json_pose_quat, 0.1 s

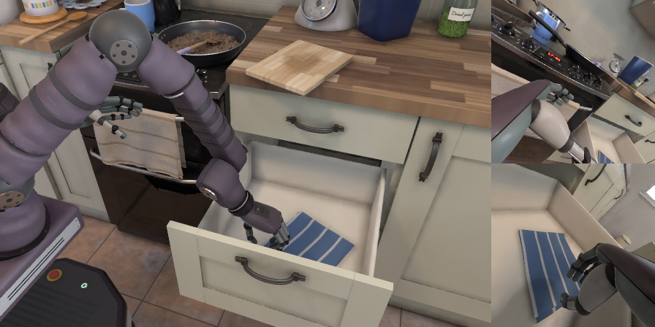R 335 -635 585, 0 0 -100, 31 -95 0, 30, tips 15 19 140, 21 64 141, 4 64 141, -13 65 136, -28 68 121. L 414 -236 822, 25 -91 -33, -96 -27 -1, 114, tips 15 24 137, 21 -109 141, 4 -109 140, -13 -110 136, -28 -111 118. Camera -300 -817 1391, 72 26 -64, 34 -94 0
{"right": {"position": [0.335, -0.635, 0.585], "rotation": [0.000, 0.988, 0.156, 0.002], "gripper": 0.030, "thumb": [0.015, 0.019, 0.140], "index": [0.021, 0.064, 0.141], "middle": [0.004, 0.064, 0.141], "ring": [-0.013, 0.065, 0.136], "little": [-0.028, 0.068, 0.121]}, "left": {"position": [0.414, -0.236, 0.822], "rotation": [0.345, 0.648, -0.498, 0.462], "gripper": 0.114, "thumb": [0.015, 0.024, 0.137], "index": [0.021, -0.109, 0.141], "middle": [0.004, -0.109, 0.140], "ring": [-0.013, -0.110, 0.136], "little": [-0.028, -0.111, 0.118]}}

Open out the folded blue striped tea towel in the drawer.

{"right": {"position": [0.330, -0.623, 0.544], "rotation": [0.000, 0.998, 0.065, 0.001], "thumb": [0.015, 0.019, 0.139], "middle": [0.004, 0.064, 0.140]}, "left": {"position": [0.414, -0.236, 0.823]}}
